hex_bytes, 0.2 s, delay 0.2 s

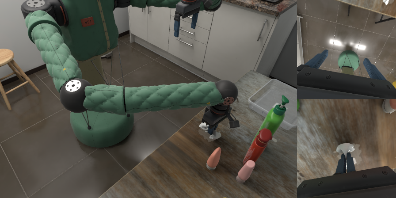R 260 688 532, 0 100 0, -79 0 -61, 5. L 167 428 903, 0 100 0, -72 0 -69, 110. Camera 1461, 0 69 72, 100 0 0

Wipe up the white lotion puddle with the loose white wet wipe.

806867805800800800F888007FF800800800800000
